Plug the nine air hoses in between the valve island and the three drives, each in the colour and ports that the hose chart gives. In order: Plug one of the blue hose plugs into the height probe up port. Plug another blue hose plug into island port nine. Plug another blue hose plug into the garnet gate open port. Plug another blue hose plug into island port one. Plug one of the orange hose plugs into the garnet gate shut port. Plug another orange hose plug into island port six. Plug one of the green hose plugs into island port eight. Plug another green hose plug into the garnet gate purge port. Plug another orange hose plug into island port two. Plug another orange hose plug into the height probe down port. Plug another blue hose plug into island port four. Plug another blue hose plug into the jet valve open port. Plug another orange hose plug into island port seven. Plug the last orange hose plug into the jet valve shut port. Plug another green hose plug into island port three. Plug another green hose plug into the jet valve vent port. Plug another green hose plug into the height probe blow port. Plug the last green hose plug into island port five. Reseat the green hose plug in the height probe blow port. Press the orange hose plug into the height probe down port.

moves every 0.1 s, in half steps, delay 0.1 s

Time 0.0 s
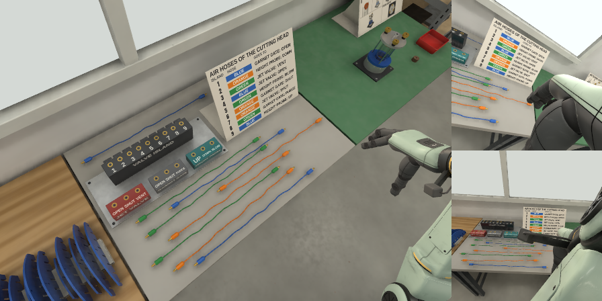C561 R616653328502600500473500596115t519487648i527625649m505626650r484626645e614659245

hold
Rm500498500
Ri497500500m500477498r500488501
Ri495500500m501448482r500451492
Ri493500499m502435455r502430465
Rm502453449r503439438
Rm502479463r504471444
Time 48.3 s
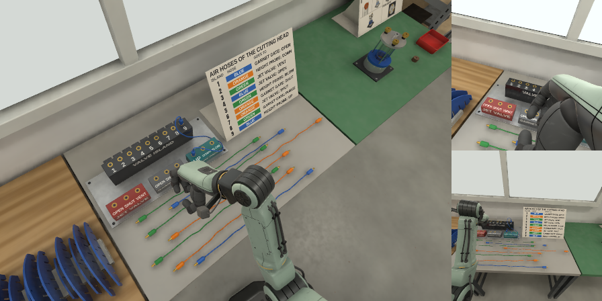C561 R484679312467591476445502583012t522534628i523578630m508552589r487548580e556692255

hold
hold
hold
hold
R500502500
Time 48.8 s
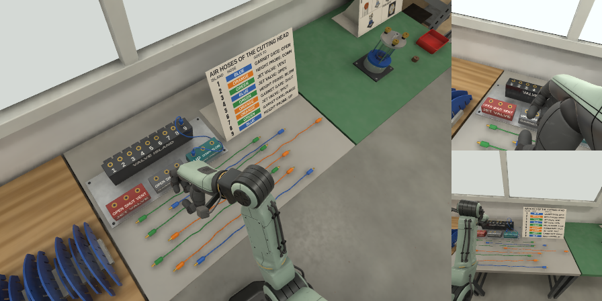C561 R484679311467591476445502583012t522534628i523578630m508552589r487548580e556692255

R501510498e500512500
R500526500e500528500
R500542500e501540498
R499550502e503544495
R500548500e503544495
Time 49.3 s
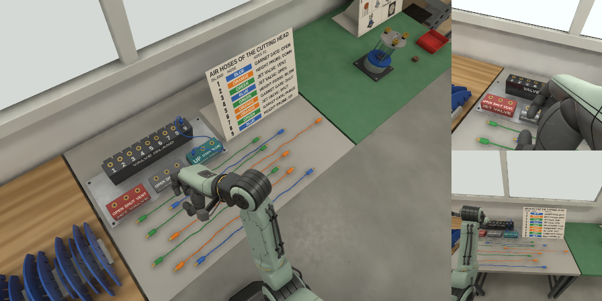C561 R484687312467591476444502583012t522534628i523578630m508552589r487548580e556700254

R500540500e501540498
R500530500e497536505
R500514500e494524508
hold
hold
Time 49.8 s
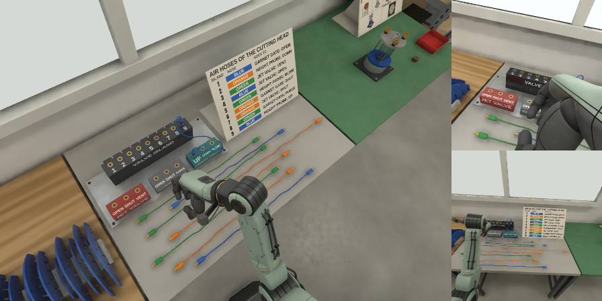C561 R484694312467591476445502583012t522534628i523578630m508552589r487548580e556707255

hold
hold
R496520509
R492538519500502500500
R487552527500504500500
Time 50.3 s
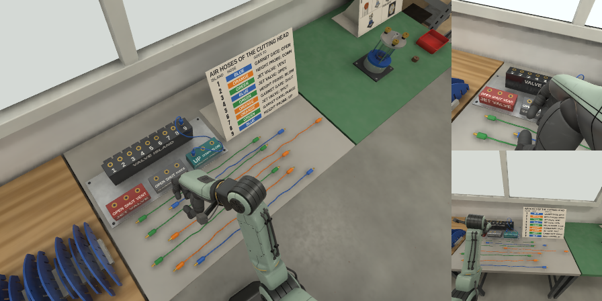C561 R483698313467591476445502583012t522534628i523578630m508552589r487548580e556708254

R480560533500506500500
R479570534500510500500
R482574534502512501500
R485574526502512501500
R489574517502510501500
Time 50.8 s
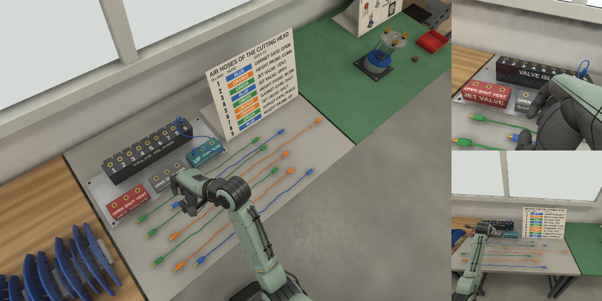C561 R478715322465591478451503587012t522534628i523578630m508552589r487548580e558709251

R494566513502508501500
R497558508502508501500
R498550503
R499538502
R502522501
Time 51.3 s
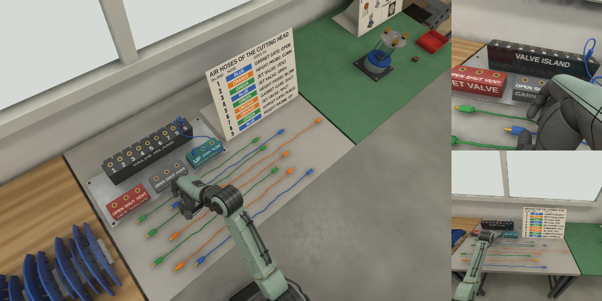C561 R477732325464591480456502590012t522534628i523578630m508552589r487548580e561712245

hold
R500500500
hold
R498502499t500501500i500498500
R491514496
R483526493499498497500t501505498i501495498m500500498r500500498
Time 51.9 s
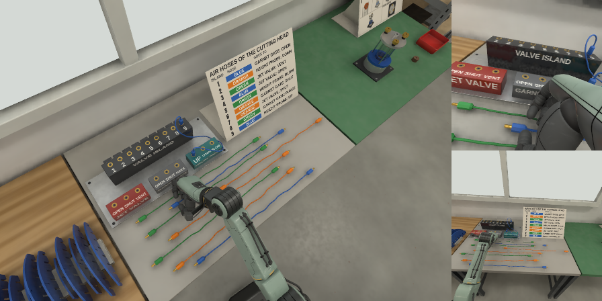C561 R477733325464591481456502590011t522535628i523578630m508552589r487548580e561712244

R486528493t500501500i500499500m500500501r500500501
R491522496t500503499i500497499m500500499r500500499
R497512498t500499501i500502501m499500502r500500501
Rt500499501
Ri500503502m500500501
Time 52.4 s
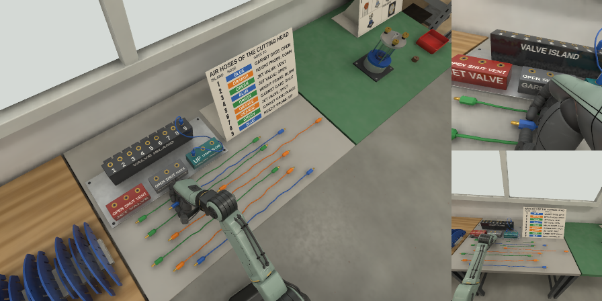C561 R474738323465591480455502590007t523538628i524574629m508552589r487548579e561713243

Rt499498502i499503502
Ri499503502
Rt500501501i500500501
Rt500504501i500496501
hold
Ri500495500
Rt500503500i501495500
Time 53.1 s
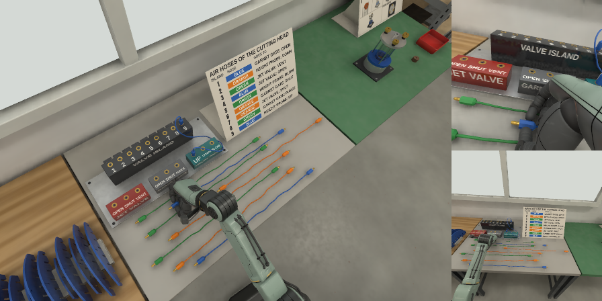C561 R474738324465591481455502590003t523540629i524572631m508552590r487548580e561713244

Rt500498500i500499500
Rt500502499i501497499m500500499r500500499
R500510500t500505497i501494497m500499496r500500496
Rt500507497i501493497
Rm500500496r500500496
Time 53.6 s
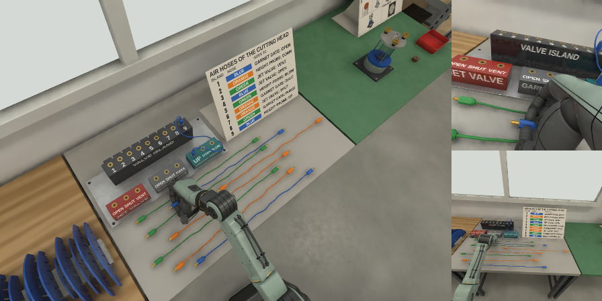C561 R474738324465591481455502590001t523541628i525570630m508552588r487548578e561713244

Rm500500496r500500497
R501506498m500500496r500500497
R501502498m500500496r500501497
R501496498m500500496r500501497
R501486498
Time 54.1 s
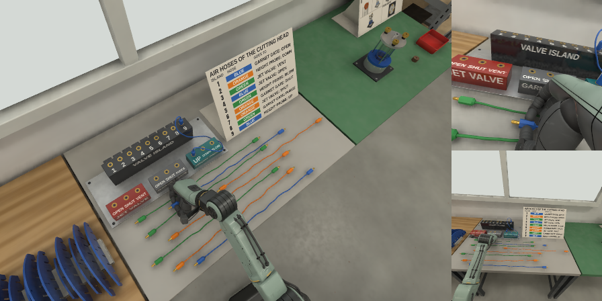C561 R474738324465592480455502589000t523541628i524570630m508552582r487549573e561713244

R500476500t500505498i501495498m500500496r500501497
R498466499t500503499i500497499m500501497r500501497
R498464499m500502499r500501498
R500478500r500501500
hold
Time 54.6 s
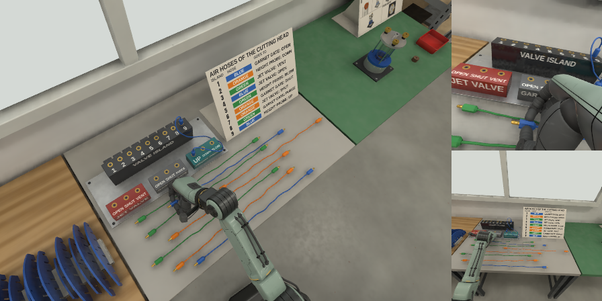C561 R474731323465591480456502590001t522541628i524570630m508553577r487550568e559712245

Rm500500501r500500501
hold
R500494500
R499474502504500498500
R497454505508498491500m500500499
R491442510516498484500t501504498i501496498r500501499
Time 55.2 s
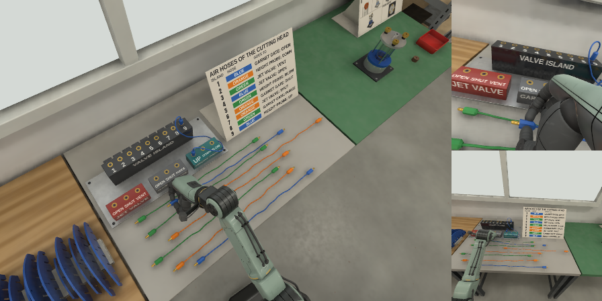C561 R474728323465592481455502590001t522541628i524570630m508554578r487551569e559711246

R486444514521496476500t501505498i501495498
R485450512523496472500t501506497i501494497m500500499
R486456510525496474500t500507497i501493497r500500499
R487458508525496474500t500506498i501494498
R489460509525496474500t500505498i501495498m500501499
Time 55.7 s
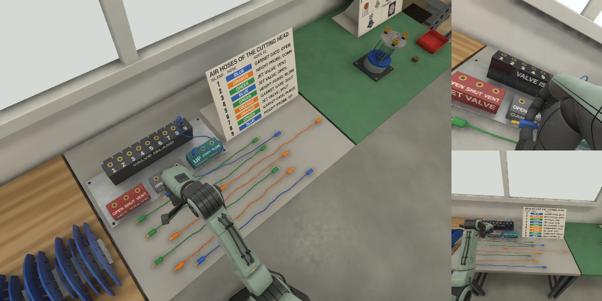C561 R472714328486599499452494588001t522541628i524569630m508554577r487552568e548706251

R488464511525496474500t501506498
R485468512523496472500i501494497
R485468512523496472500
R487468513524496475500t501507497
R487468513524496475500t501506497
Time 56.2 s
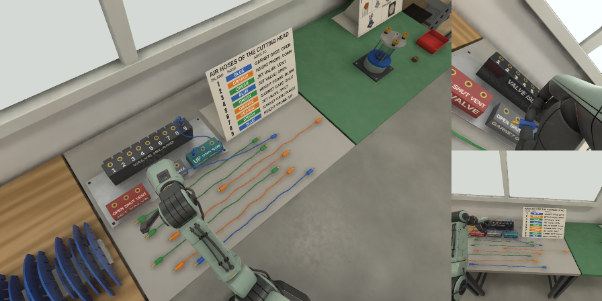C561 R469704332511597522446487583001t522541628i524569631m508555576r487551568e538701252

R484470513525496474500t501504498i501496498
R479480517525496474500i500497498
R475492522525496474500t500504498i501496498
R475506522525494474500
R475518522525494474500t500505498
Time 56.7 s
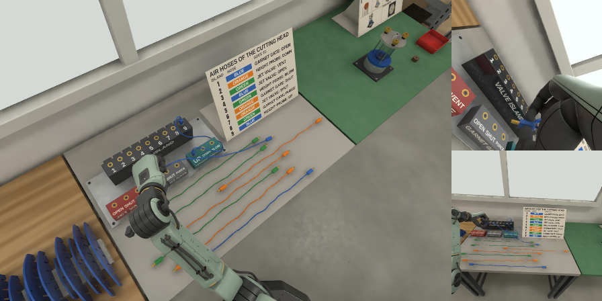C561 R465697338533584544440482578002t523541628i524569630m508555576r487551568e529697250

R478524522525496474500t500506498i501495498
R479528520526496476500t501507497i501494497
R479536520526494476500i501493497
R483544518525494474500t501508496i501492496
R488552511524496475500
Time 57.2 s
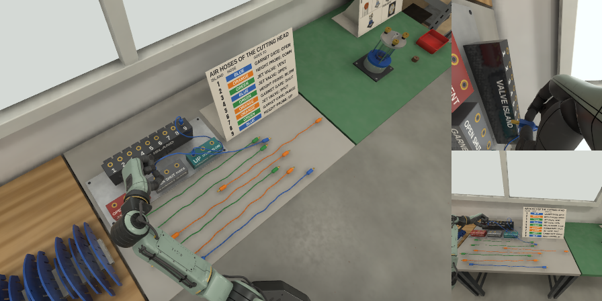C561 R460703345549560563432481571001t522542628i525569630m508555576r487551568e526696247

R492558504522496478500t501509496i502492496
R497554501513496487500
R500542500506498494500
R502524501i501492496
R500508500500498500500t500506498i500495498
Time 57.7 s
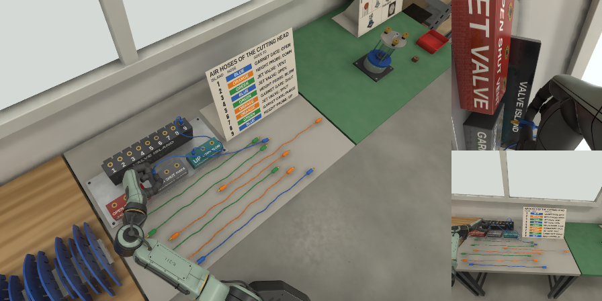C561 R458715347556541572427482566001t523542628i525569630m508555576r487551568e526697245

R500500500t500504499i500496499
hold
Rm500499501
hold
hold
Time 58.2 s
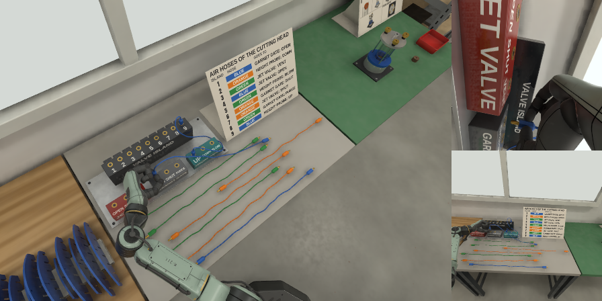C561 R458716347555541573426482565001t522541629i525569631m508554576r487551568e527697245

R501506498502500497500t501505497i501495497
R501514496504500493500t501506497i501494497
R501514496t501507497m500500499
R499512497501500498500
R500510500
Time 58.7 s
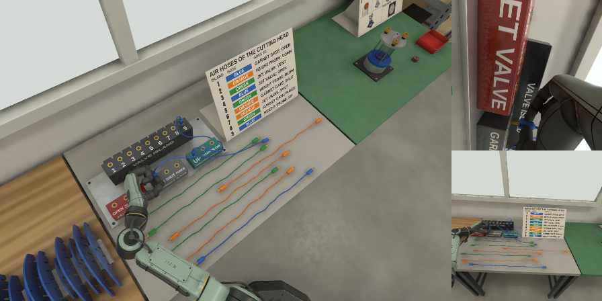C561 R459719346556537574426483565001t522541629i525569631m508554576r487551568e526698244

R502510501
R503510499
R503512499t501507497
Rt502508496i501492496
Rt502509496i501491496
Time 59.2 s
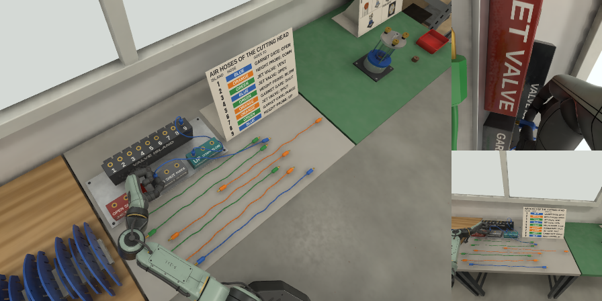C561 R459721346556537574426483565000t522542629i525569631m508554576r487551568e527698244

Rt502511495i502490495
Rt502512494i502489494
Rt502509496i502491496
R502502501t500503499i500497499
R502500501t500499500i500500501
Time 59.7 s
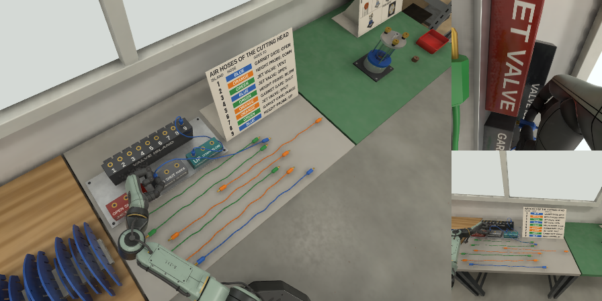C561 R459721346556537574426483565000t522542628i525569630m508554576r487551568e527698244

R501494503t500499500i500501500
R502486504t500499500
R505478503t500499499i500501499
R504476501t500497499i499503499
R503478502t500496499i499504499
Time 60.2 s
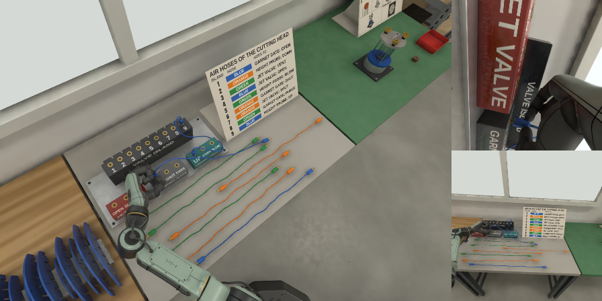C561 R459718347556537574426483565004t522540629i524571631m508554576r487551568e527698244

R502482501t500497500m500500501r500500501
R500488500t500500501m500499506r500498505
Ri500501501m500499507r500499506
Rm500500507r500499506
Rm500500507r500499506
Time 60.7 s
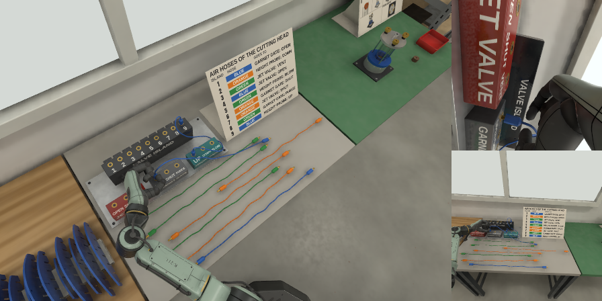C561 R460714347556537574426483565007t522537629i524575630m508552582r487550573e527698244

Rt500501500i500498500m500500507r500498506
R502500501t500504500i500495500
hold
R501502503t500504500i501495500
R501504503i500496500
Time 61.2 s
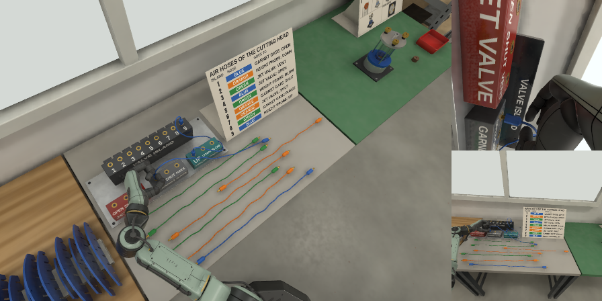C561 R460714347556537574426483565001t522541629i524571631m508552589r487548579e527698244

Rt500503500
R500504500t500503500
Rt501502498i501496498m500500499
R498502499t500501500i500500499m499500500
R498506499t500501500
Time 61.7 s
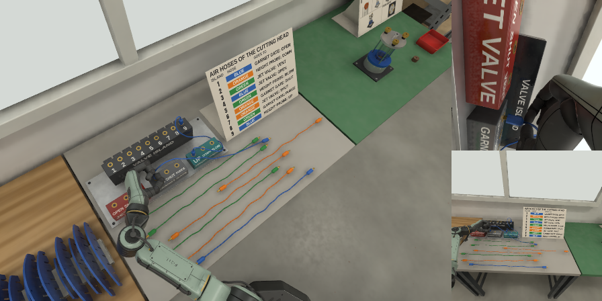C561 R460715347556537574426483565000t522545628i525566630m508552589r487548579e527698244

R500512500i500502501m500500501
R500516500
R500520500i500500501
R502522501t502500501
R503522502i500498500
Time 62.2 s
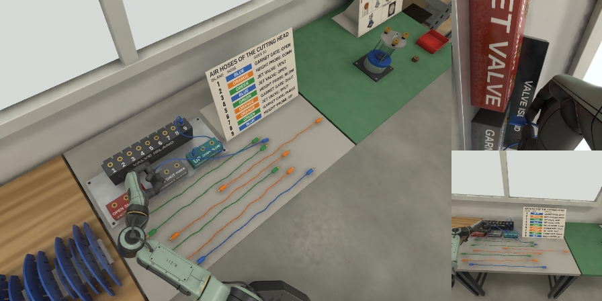C561 R459717347556537574426482565000t520545628i524569631m508552590r487548579e527698245

R503522502t503501501
Rt504503499i501495498
R500494500
R498484499t503505498i501494497
R498484499
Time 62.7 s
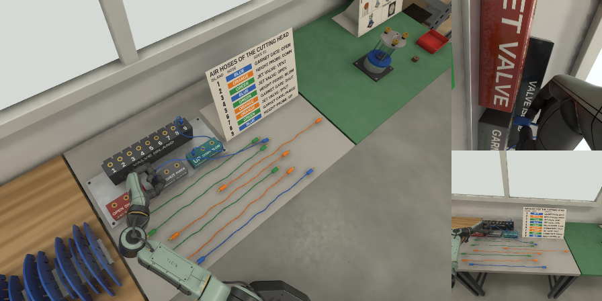C561 R460719347556538574426483565000t523542630i524570632m508552590r487548579e527698244

Ri501494497
Rt500507497i501494496
hold
Rt499507496i501494496
R498504499t499507496
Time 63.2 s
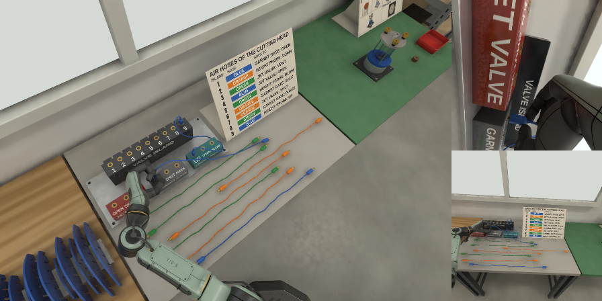C561 R460717347556537574426483565000t524543630i524569631m508552590r487548579e527698244

R498510499t498508496i501494497
R498516499
R500520500t500504497i501496498m500500499
R500520500t501505497i501495497m500500497r500501498
R498514499t502506497i501493496m500499496r500500496
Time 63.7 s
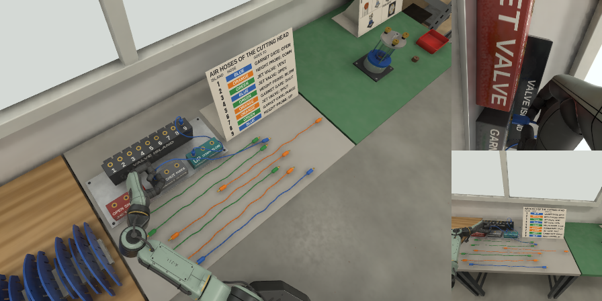C561 R460719348556537574426482565000t521544628i524569631m508553589r487548579e527698245

R497498498t503507497i502492496m500500496
R496488495t503509496i502491495m500500496r500500496
R496488495i502491495m500500496r500500497
Rm500500496r500500497
Rt501508497i501492496m500500496r500501497
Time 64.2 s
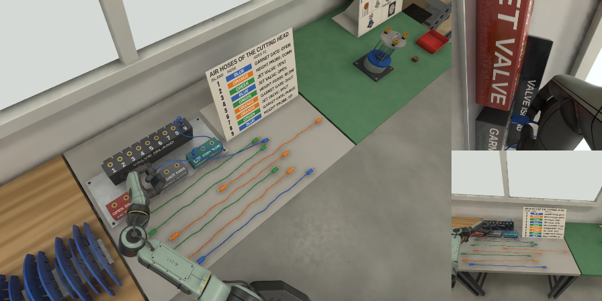C561 R460718348557537574426484565000t522544628i525568631m508552583r487548574e527698244

hold
Rt501507497i501493496m500500496r500501497
R495498497t501506497i501494496r500501497
R497504498m500501497
R498512499t501505498i501495497r500501498
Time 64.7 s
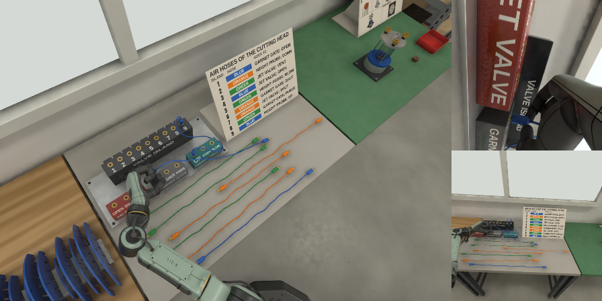C561 R460718348557537574426483565000t521544629i524568631m508553577r487550569e527698245

R498520499500498500500m500501499r500502499
R498520499500490500500t502505498i501494497
R498516499498478499500t503506498
R498510499498474499500
R499508497500474500500
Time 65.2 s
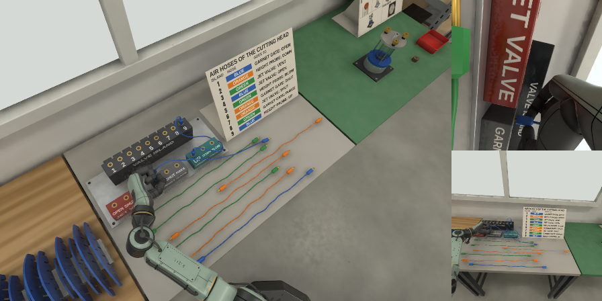C561 R460720348548537579420483557000t520544628i524569631m508554576r487552568e531701243

R499508497501474498500
R499510497501476498500
R498510499500496500500
R498508499498520499500t503505498
R497508498498530499500t503504498i501495497
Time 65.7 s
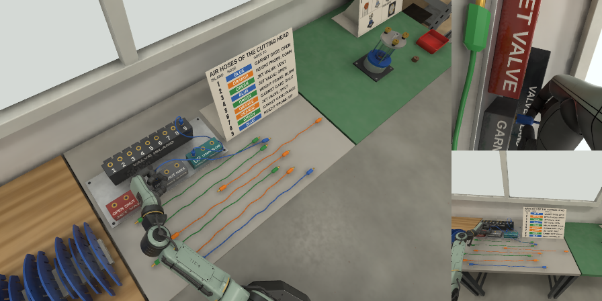C561 R459720348538537585413483547000t520545628i524569631m508554576r487552568e539706241

R495508497500532500500
R498506496501532498500t503505498
R498506496499532497500t503507497i501494497
R497506498498532499500
R497506498500530500500
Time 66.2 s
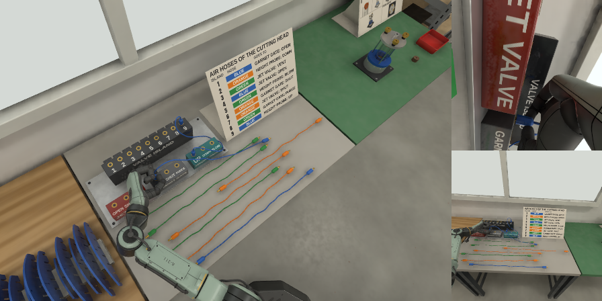C561 R460720348561537570431483570000t520544629i525568630m508554576r487552568e525696245

R497506498500528500500t504507497
R497508498498524499500
R497506498498518499500
R498506496498500499500
R498506496498484499500
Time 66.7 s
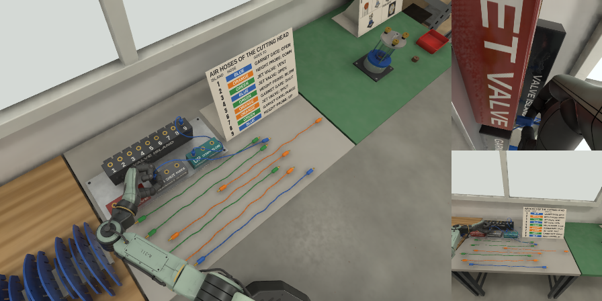C561 R461720347574537556447483583000t520544629i525567630m508554576r487552568e511681251

R498506496500478500500i501496498
R498506496500476500500i501496498
R497506498501474498500
R498506499501474498500
R498492496500482500500
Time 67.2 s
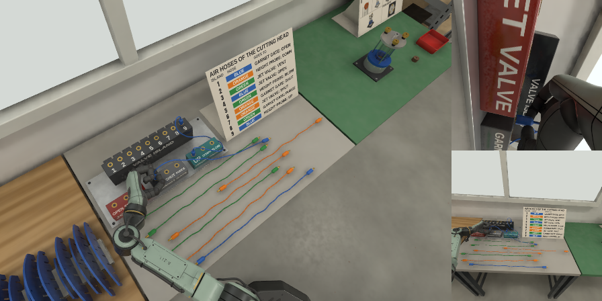C561 R460720348561537570430483569000t521544629i525568631m508554576r487552568e523694246

R496478495
R495476497
Rt500506497
Ri500496498
Ri500498500
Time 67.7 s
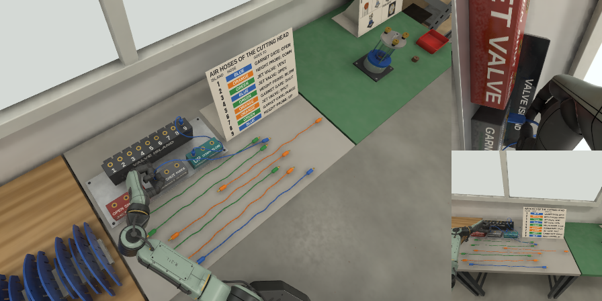C561 R460716348557537574426483565000t523547628i525565629m508554576r487552568e527698245

Rt500501500i500499500m500500501r500499500
Rm500500502r500499502
Rm500499504r500498503
Rt501500500m500499504r500499504
Rm500499505r500499504
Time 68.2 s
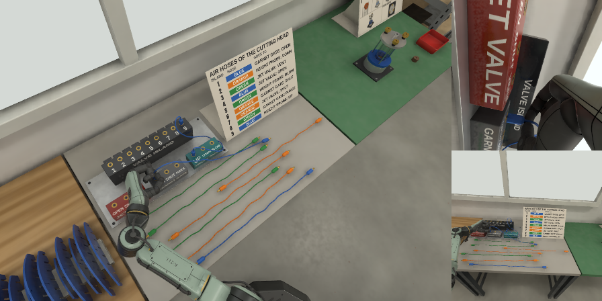C561 R460716347557537574426483565000t522547628i525565630m508553579r487550570e527698245

R500506500i500500501m500500505r500499504
R500512500m500500504r500499504
R502518501m500500503r500499503
R502526501t501500501m500500503r500500503
R502528504499492497500r500500502
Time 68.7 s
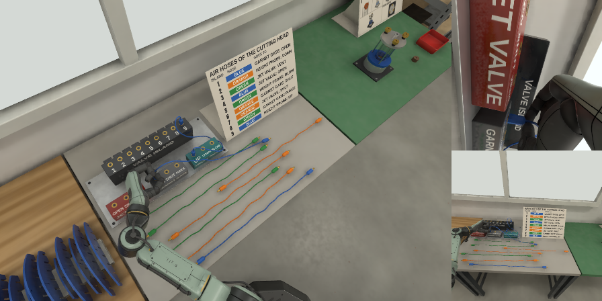C561 R460717347556538574426482565000t521547628i525566631m508552585r487549576e527698245

R501524503499482497500i500499499
R502522501499476497500m500500501
R502522501499474497500r500500501
R502522501499474497500
R502520501499474497500m500500501
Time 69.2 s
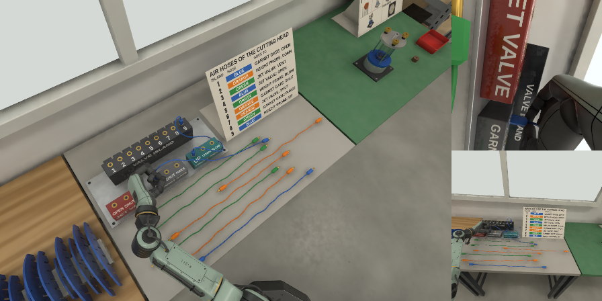C561 R459718348542537583416482551000t519547627i524569632m508552587r487549578e535703242

R500520500498488499500
R499520502500512500500t504500501
R498520503501526498500
R499520502499530497500
R500520500499532497500
